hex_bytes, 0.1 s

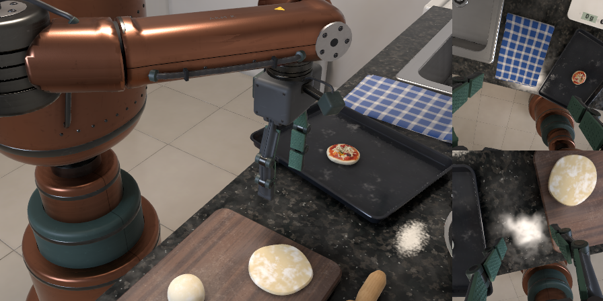R 87 488 610, 1 100 0, -60 1 -80, 80. L 391 266 968, 0 100 0, -60 0 -80, 138. Camera 585, 0 59 81, 100 1 0

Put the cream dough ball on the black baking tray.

7F69058068008008006B3800800800800800800000
